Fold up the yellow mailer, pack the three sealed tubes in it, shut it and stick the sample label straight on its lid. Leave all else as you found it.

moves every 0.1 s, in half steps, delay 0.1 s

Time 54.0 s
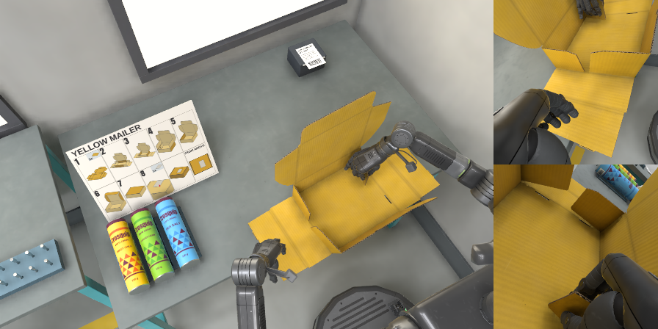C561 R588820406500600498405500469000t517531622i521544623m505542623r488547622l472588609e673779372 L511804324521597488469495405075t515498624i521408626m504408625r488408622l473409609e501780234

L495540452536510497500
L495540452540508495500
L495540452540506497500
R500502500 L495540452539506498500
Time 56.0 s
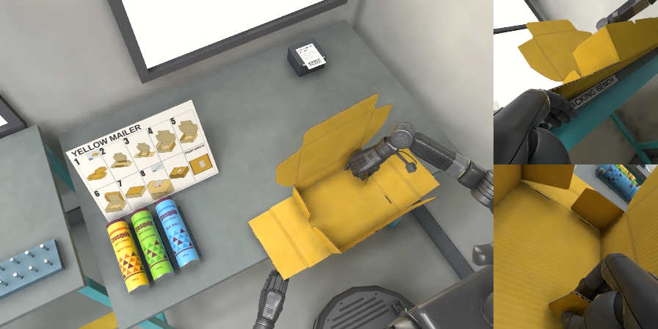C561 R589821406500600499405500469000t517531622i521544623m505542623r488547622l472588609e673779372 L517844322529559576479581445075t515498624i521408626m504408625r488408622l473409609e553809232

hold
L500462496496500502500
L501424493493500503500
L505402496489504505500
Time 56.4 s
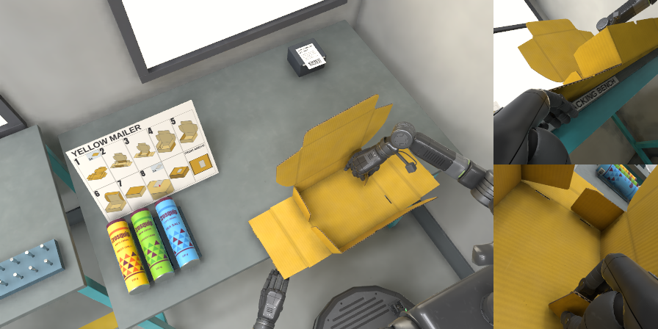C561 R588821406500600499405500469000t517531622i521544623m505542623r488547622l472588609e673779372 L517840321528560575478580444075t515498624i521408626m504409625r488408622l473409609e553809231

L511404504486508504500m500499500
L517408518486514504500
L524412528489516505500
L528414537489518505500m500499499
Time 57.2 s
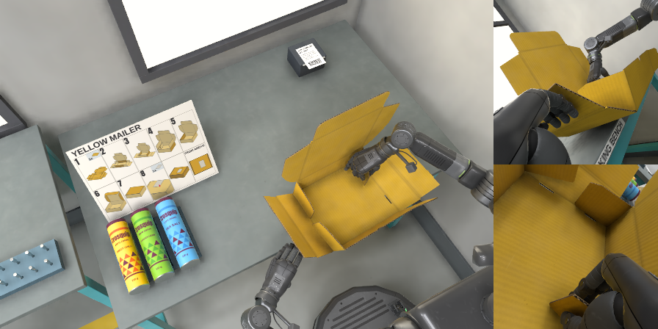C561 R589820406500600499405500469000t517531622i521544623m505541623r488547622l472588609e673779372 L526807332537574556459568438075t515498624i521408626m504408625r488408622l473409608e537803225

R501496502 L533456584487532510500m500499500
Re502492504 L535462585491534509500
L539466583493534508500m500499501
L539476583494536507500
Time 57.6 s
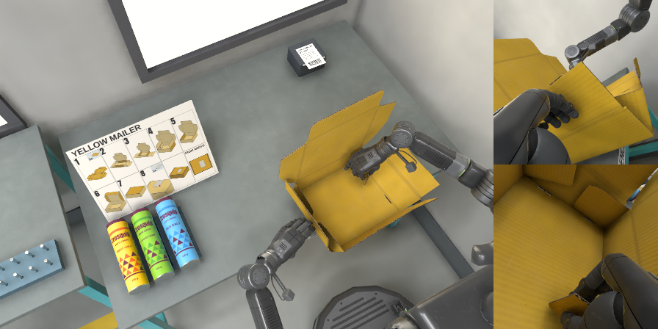C561 R588820406501600499405500469000t517531622i521544623m505541623r488547622l472588609e673779372 L533799348544580540441559445074t515498624i521410626m504408625r488408622l473409608e519800244

L540488581494536507500i501497499
L544506572496528506500m500501500
L552522560498518505500
R501500497 L553540544i500496500
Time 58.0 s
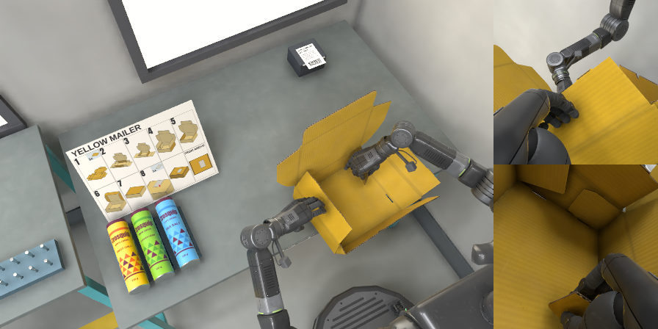C561 R588820407501600499405500469000t517531622i521544623m505541623r488547622l472588609e673778372 L543799364548584527427555458074t515498624i522410625m504409625r488408622l473409608e514796271

L549554530498502505500
L537558518496500506500i499499500
L525552511495500509500i499502500m500496501
L511534504m500498501
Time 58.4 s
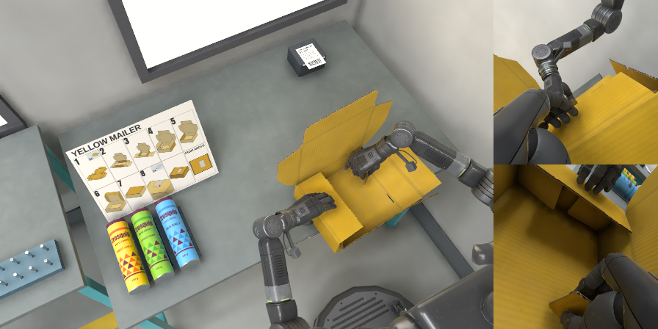C561 R589820407500600499405500469000t517531622i521544623m505541623r488547622l472588609e673778372 L550809368545586524425551458077t515498624i521407625m504407625r488408622l473408608e518799275

hold
L499492498499498503500
L498478496m500502501
L498478496i500502501
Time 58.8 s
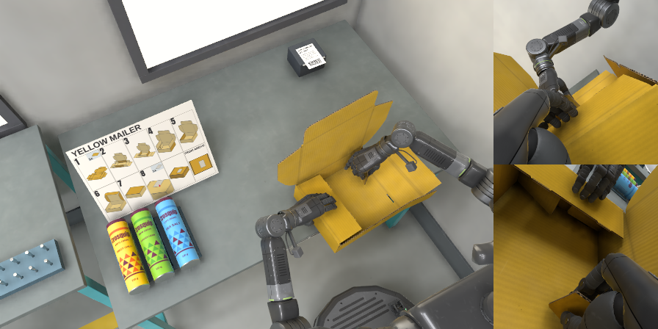C561 R589820407500600499405500469000t517531622i521544623m505541623r488547622l472588609e673778372 L550809369544587524424550458077t515499624i521407625m504406625r488408622l473408608e518798275

L498492496m500503500
L501518497i500501500
L501534497
L501532497m500503500
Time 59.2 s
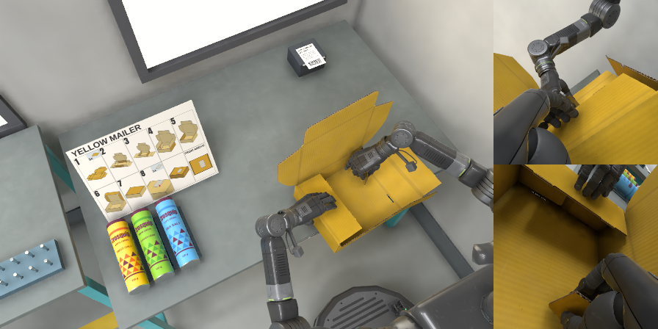C561 R589820406500600499405500469000t517531622i521544623m505541623r488547622l472588609e673778372 L550809369544587524424550458076t515499624i521408625m504407626r488408622l473408608e518798275

L500514496
L500488496m500503500
L500474496
L499476498
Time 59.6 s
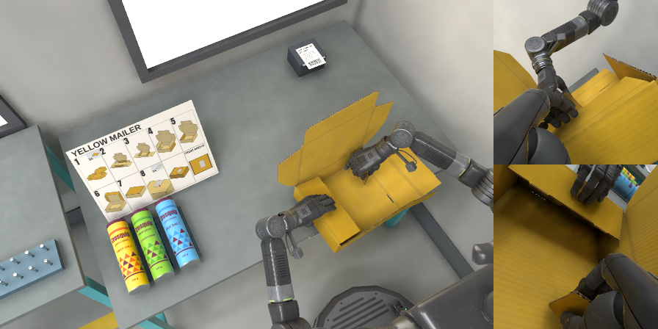C561 R589820406500600499405500469000t517531622i521544623m505541623r488547622l472588609e673778372 L550810368544587524424550457075t515499624i521408625m504409625r488408622l473408608e518799274

hold
L499510498
L498524496
L498532496m499501500
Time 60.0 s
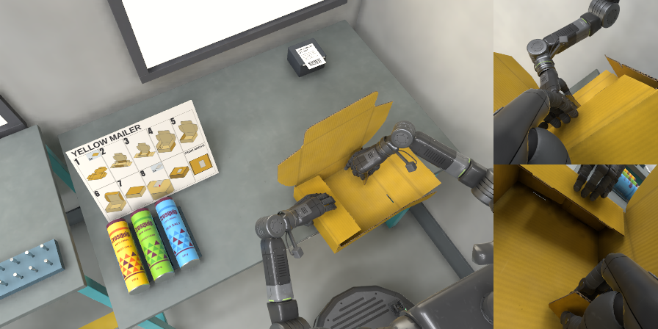C561 R589820406500600499405500469000t517531622i521544623m505541623r488547622l472588609e673778372 L550810368543587524424550458075t515499624i521409625m504408625r488408622l473408608e518798275

L498530496
L499520498
Li500500501
hold
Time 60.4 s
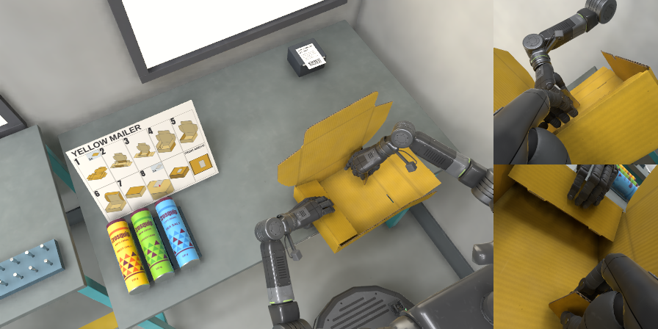C561 R589820406500600499405500469000t517531622i521544623m505541623r488547622l472588609e673778372 L549815368544587524425550458075t515499624i521408625m504408625r488408622l473408608e519800273

hold
Lm500502500
L504504498494500507500t500495500i500499500m500501500r500505500l500506501
L509506500491502518500l500506501
L514508502486502526500t500495500i500499500m500500501
L516510501483504530500t500495500i500499500r500498500l499500499
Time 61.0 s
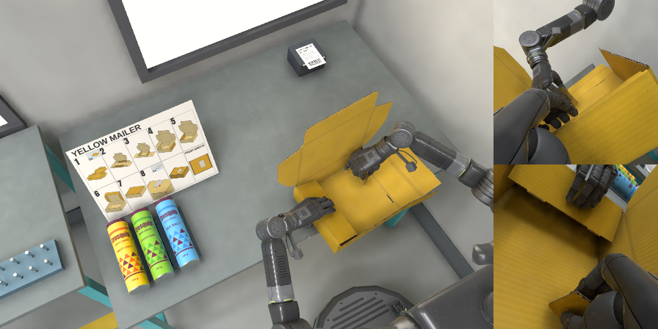C561 R589820406500600499405500469000t517531622i521544623m505541623r488547622l472588609e673778372 L550816368538590521421543457073t515495624i521406626m503408625r487411622l473416611e518798275

L513512499484504527500t500495500r500498500l499498498
L503512496490506520500t500495500i500499500m501500500
L495510494493506514500t500496500i500499500
L492510493492508512500t500496500l500502499
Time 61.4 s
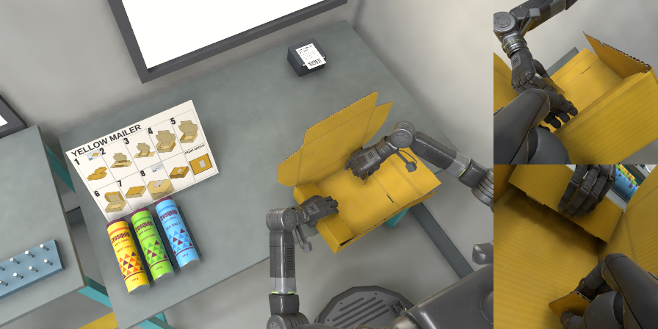C561 R589820406500600499405500469000t517531622i521544623m505541623r488547622l472588609e673778372 L552818368524596512415527456069t515490624i521404626m503406626r487409622l473416610e516796279

L491510491494508511500t500496500i500499500m501500500l500506500
L491510491m500501500l500506500
L489506492498504505500t500497500m500501500l500506500
L490504493m500501500l500501500
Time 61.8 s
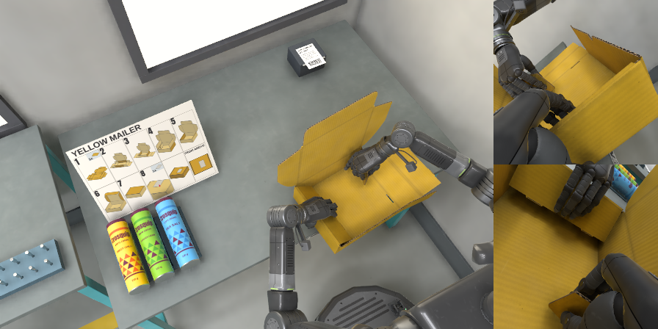C561 R589820406500600498405500469000t517531622i521544623m505541623r488547622l472588609e673778372 L550820367518598508411520459067t515486624i521403626m504405625r487409621l472419609e515795280

Rt499523491i497483490m500495496 L491504495497504504500t499498500
L493506494t499498500
L494504496499502503500
Lt500498500i500499500
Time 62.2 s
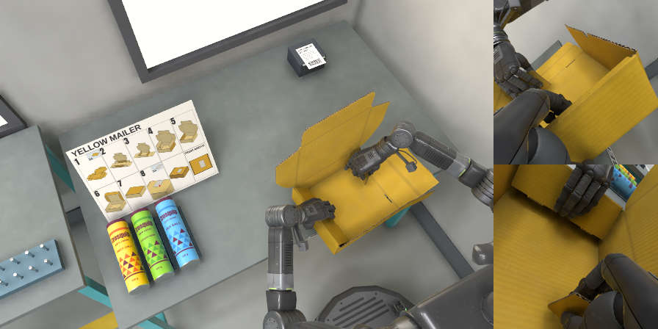C561 R589820406500600499405500469000t517531622i521543623m505542623r488547622l472588609e673778372 L548821366517598507410518461065t515483624i521402626m504405625r487409622l472420609e514794280

Lt500498500
hold
Lt500498500
Lt501496499i500504501m500502500l500488499
hold
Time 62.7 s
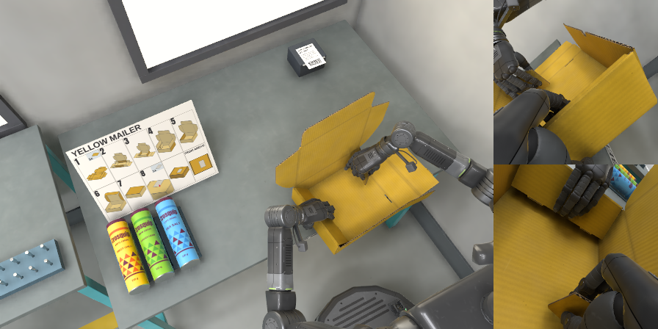C561 R589820406500600499405500469000t517531622i521543623m505542623r488547622l472588609e673778372 L548822366516599507410517461062t515480624i521402626m504405625r487409621l472417609e514794280

Lt500497499m500503500r500501500
Lt499502500i500499499m500499500l500500501
Lt501486500r500513500l497509503
Lt502479498r497510502l497513503
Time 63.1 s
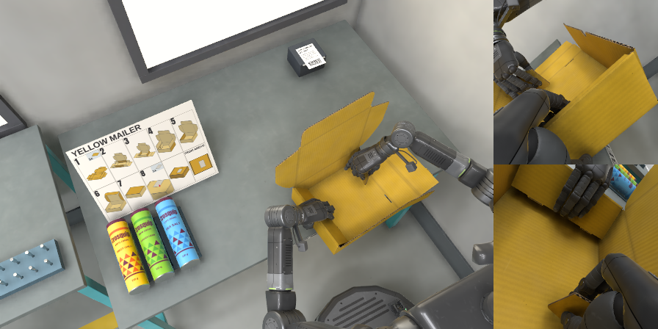C561 R589820406500600499405500469000t517531622i521543623m505542623r488547622l472588609e673778372 L548822366516599506410517461059t515478624i521402626m504405625r487409621l472408608e514794280

Lt503477496i500509501m500512500r497514499l498513503
Lt503474493i501514502m499511501r497514499l499513502
L504498500500500500500t503474492i503511502m499511501r497514498l500513501
Lt501474491i503515500m500514498r498514498l500513500
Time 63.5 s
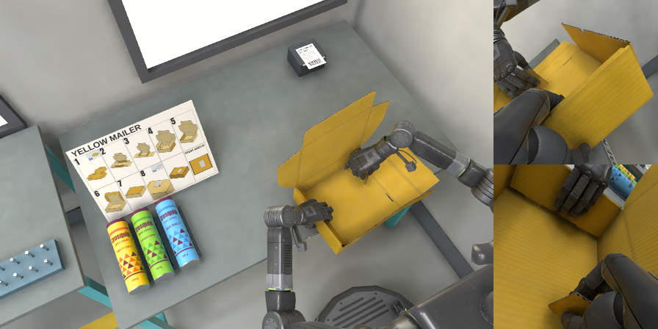C561 R588820406501600499405500469000t517530622i521543623m505541622r488547622l472588609e673778372 L547822365516599506409517461034t518462623i521412627m504414626r483420622l469425612e514794280

Lt501475489i501514499m500514497r501513497l501513499
Lt500475489i500514499m500513497r503513497l501513499
Lt499474488i500514498m500513496l501513499
Lt497474488i500514498m501513496l502512498
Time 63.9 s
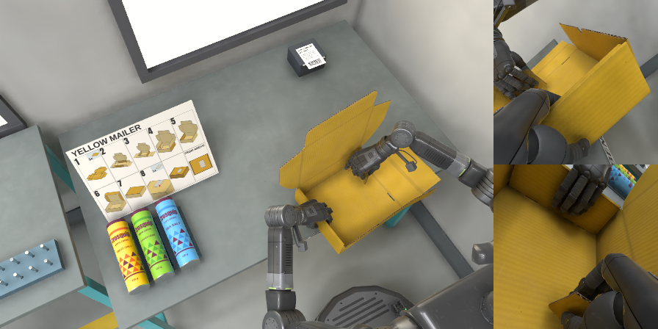C561 R589820407500600499405500469000t517530622i521543623m505541622r488547622l472588609e673778372 L548823365515599505409516462022t519460624i524420627m503424624r482428621l469433612e514794280

Lt496473488i500514498m501513496r502508498
hold
hold
hold
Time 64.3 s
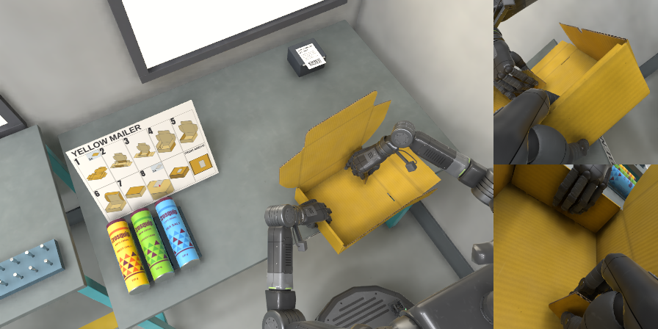C561 R589820407500600499405500469000t517530622i521543623m505541622r488547622l472588609e673778372 L547823365515599505409516462014t518459624i525427626m504431623r484434620l469438611e514794280

hold
hold
Lt496482492i498504499m500505501r502504500l501502499
Lt498477487i497506500m500507501r504510497l505508498
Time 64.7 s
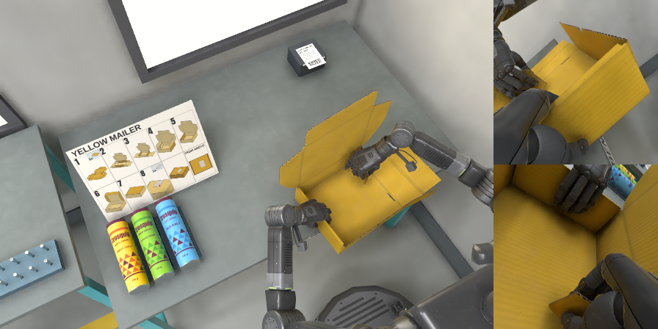C561 R589820407500600499405500469000t517530622i521543623m505541622r488547622l472588609e673778372 L547823365515599505409516462014t518458624i524428626m504431623r484434620l469438611e514794280

hold
Li498506501
L501494502i499504500r501508497l503507498
Li499504500l502506498
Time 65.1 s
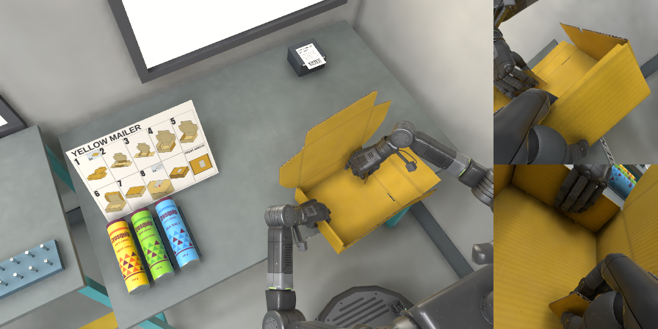C561 R589820407500600499405500469000t517530622i521543623m505541622r488547622l472588609e673778372 L548823365515599505409516462014t518460623i522429627m503433625r487436620l470439611e514794280

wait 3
Lt498487495i500502500m500503500r501504499l501503499
Lt500500501i501500500m500501500r500501500l500500501
Lt500501500i500499500m500499500r500499500l500499500
Rt501524491 Lt500501500i500498500m500498500r500498500l500498500
Lt499500499i499497500m500497500r500497500l501499499
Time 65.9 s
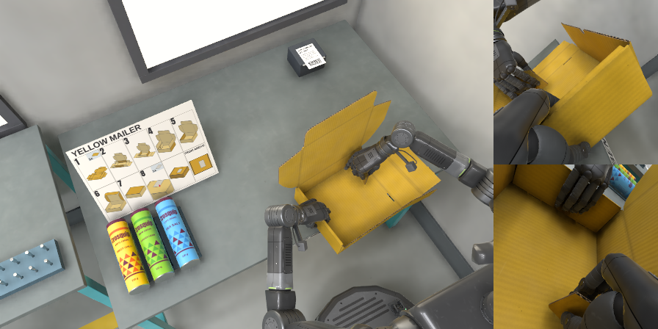C561 R589820406500600499405500469000t517530622i521543623m505541622r488547622l472588609e673778372 L547822365516599506409517461017t518463625i522429627m503432625r486435620l470439611e514794280

Lt499501499i500496500m500496500r500497500l500496500
Lt498512500i500495499m500492500r500491501l501492499
Lt497515500i500499499m501494500r501492501l501488499
Li500502499m501498500r501495501l502492499
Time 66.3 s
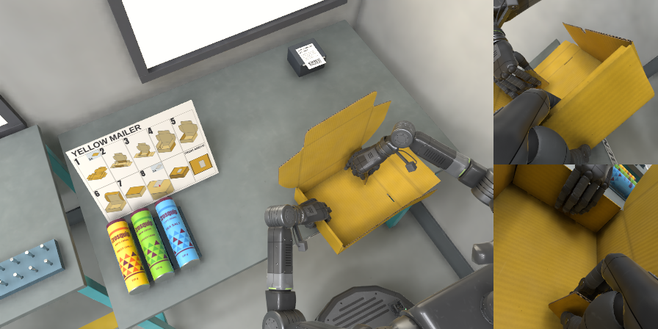C561 R589820406500600499405500469000t517530622i521543623m505541622r488547622l472588609e673778372 L548822366516599506410517461033t517473624i521424627m503425626r486427621l471430610e514794280

Lt498505500i500504499m501502500r501500501l502495499
Lm500504500r501502501
Li500502499
Rm500496498 L502498499498500505500
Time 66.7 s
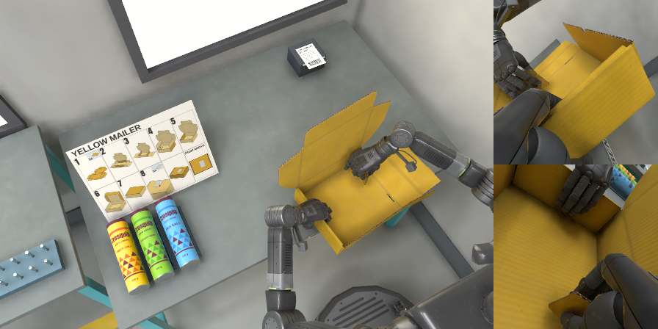C561 R589820406500600499405500469000t517530622i521543623m505541622r488547622l472588609e673778372 L548822366516599506410517461035t515478624i521428626m504427626r487427622l473426609e514794280

L505500502495498513500
L508500503491498519500l500501500
L510500502490496522500
L510500502489496523500
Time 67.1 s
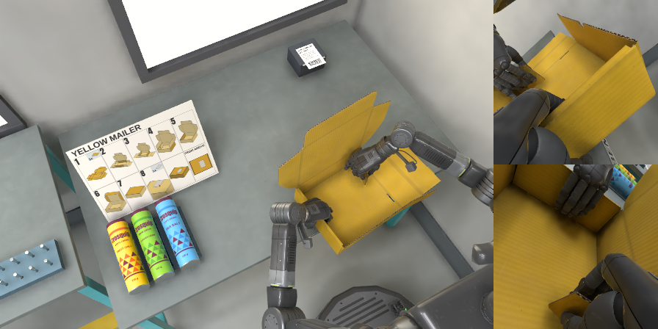C561 R589820406500600499405500469000t517530622i521543623m505541622r488547622l472588609e673778372 L548823366505600501409505459034t515478624i521429625m504428626r488428622l473426609e514793283

L509502500489496525500
L505500502493498519500
hold
L500498500499500503500
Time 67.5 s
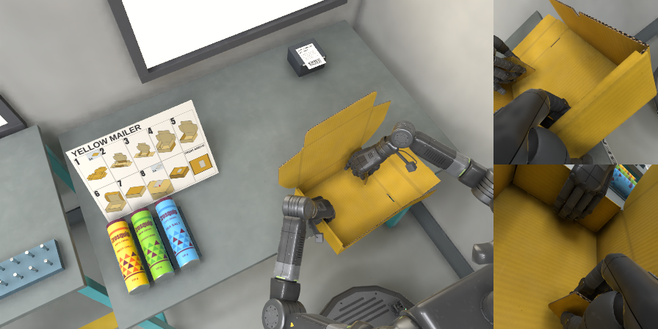C561 R589820406500600499405500469000t517530622i521543623m505541622r488547622l472588609e673778372 L549823366492600496410491458034t515478624i521429625m504428626r488428622l473426609e514791287

hold
hold
Lt501492500i500507500m500507500r500507500l500508500
Lt502481498i501510499m500511497r499512497l500512499
Lt504470491i501514497m500513495r499513496l500512499
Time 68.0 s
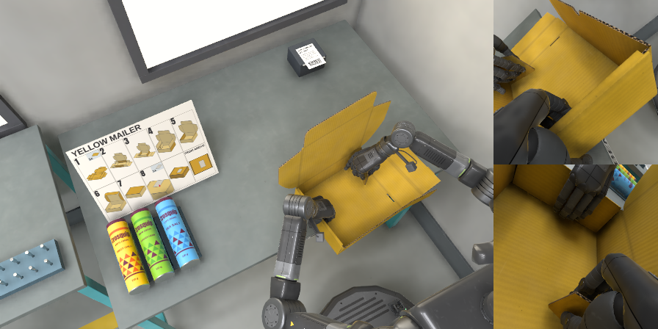C561 R589820406500600499405500469000t517530622i521543623m505541622r488547622l472588609e673778372 L549823366492600496410491458032t515477624i521430625m504429626r488429622l473428609e514791287

Lt505469486i500513496m501513494r500513495l501512498
Lt504469485i500513496m501512494r502512494l503511497
Lt503469484i500513495r502512494l503511496
Lt502470483i500513495m500512493r502512494l504510495
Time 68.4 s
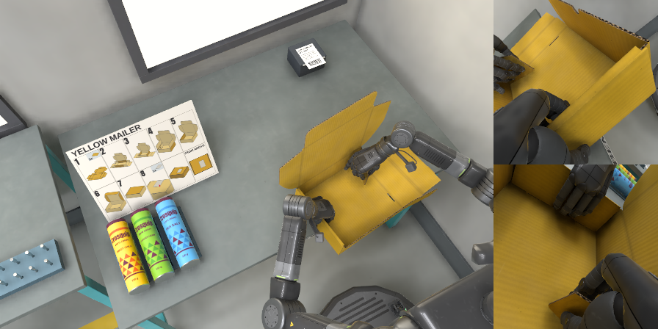C561 R588820406500600499405500469000t517530623i521543623m505541622r488547622l472588609e673778372 L549824366492600495410491458012t518465623i523437625m505439622r487442618l474444607e514791287

Lt501471482i498513495m500512493r501511493l504510495
Lt501471481r501511493l504509495
Lt501470482i498511496m501511493r501511493l504509494
hold
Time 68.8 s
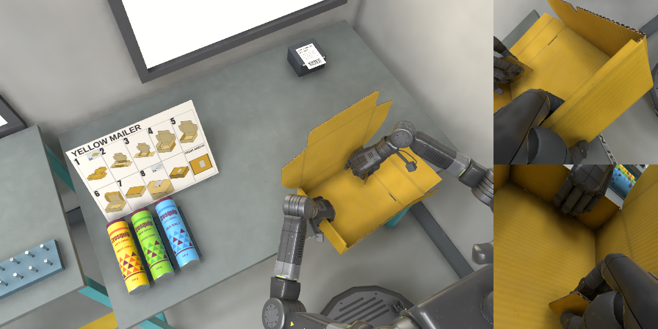C561 R589820406500600499405500469000t517530623i521543623m505541622r488547622l472588609e673778372 L549824366492600495410490459003t518461621i523442623m504444620r487448615l476451604e514791287

hold
hold
L501502497500494491500t497488498i497498501m498492505r502490507l494485507
L502508495499490483500t498482495i496504499m498495504r502491507l494486507
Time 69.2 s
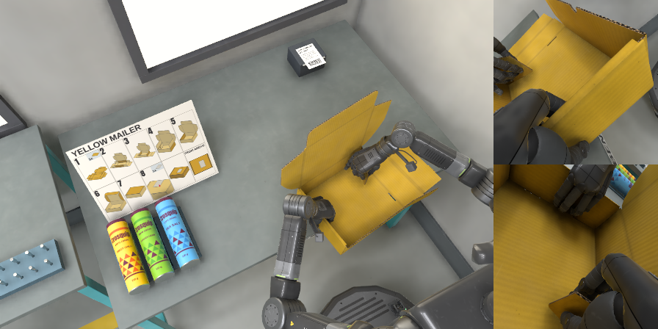C561 R589820406500600499405500469000t517530623i521543623m505541622r488547622l472588609e673778372 L549824366492600495409490459003t519462621i524442623m506445619r486449614l478452603e514791287

L503514492497488479500t500473489i496511496m498499502r502494505l495489505
L505518491497490479500i498515494
L507522490494492478500t503475488i499517494m500506498r500502500l500501500
L508526489494492478500
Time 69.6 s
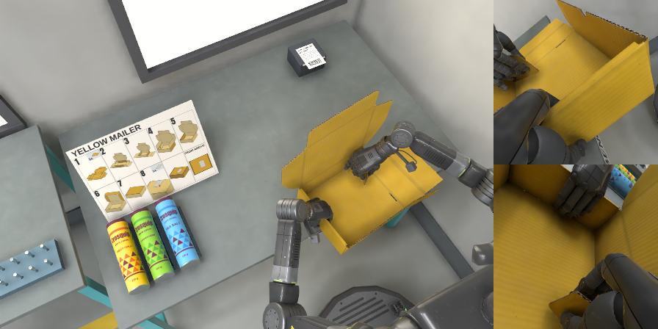C561 R589820406501600499405500469000t518530623i521543623m505540622r488547622l472588609e673778372 L549824365504600494412501453003t516458621i520440624m504440623r488441621l473440609e514793284

L508526489t503474488i500514495m500504499
Lr500502499l500501500
Lr500502499
hold
